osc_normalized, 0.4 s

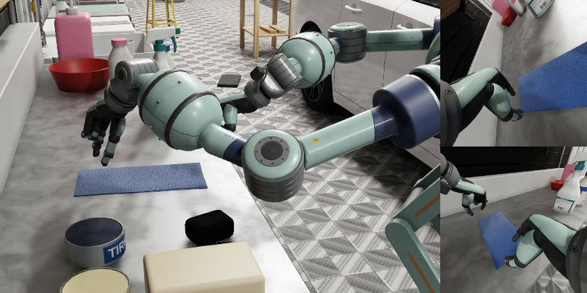R 538 261 981, 9 55 -83, 99 -15 0, 24, tips 15 19 124, 15 73 125, 6 44 74, -10 40 66. L 692 434 985, 15 29 -95, -90 44 -1, 22, tips 15 -20 124, 16 -71 125, 6 -43 74, -10 -40 66. Camera -75 1180 1419, 50 -78 -37, -85 -53 -1

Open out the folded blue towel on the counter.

[0.085, 0.182, -0.133, 0.145, -0.023, -0.037, 0.48, 0.002, -0.030, 0.005, -0.006, 0.044, 0.006, 0.000, 0.000, 0.011, 0.000, 0.000, 0.000, 0.231, -0.009, -0.152, 0.080, -0.020, -0.107, 0.34, -0.009, 0.120, 0.027, -0.010, -0.131, 0.027, -0.002, 0.003, 0.021, 0.000, -0.005, 0.014]
